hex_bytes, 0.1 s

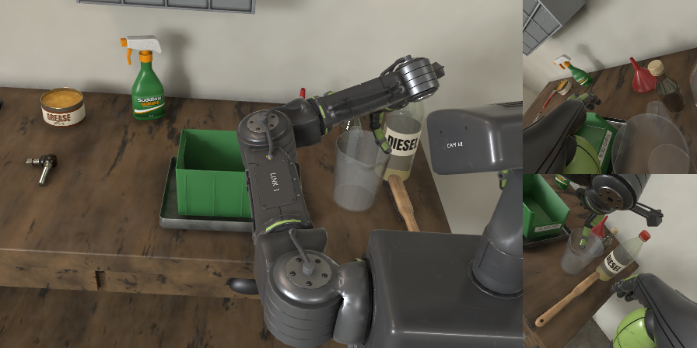R 441 633 889, 0 100 0, -33 0 94, 96, tips 15 -12 123, 21 106 124, 4 106 125, -13 107 122, -28 104 102. L 234 691 1058, -5 100 7, 68 9 -73, 96, tips 15 36 106, 21 -130 107, 4 -130 108, -12 -131 105, -31 -125 83. Camera 876, 4 61 79, 100 -6 0

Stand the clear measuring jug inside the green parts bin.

80080080080080080000080080080080080080080080080080080080080080080088883180E7AC7E47AA000800800800800800800800800800800800800800800800
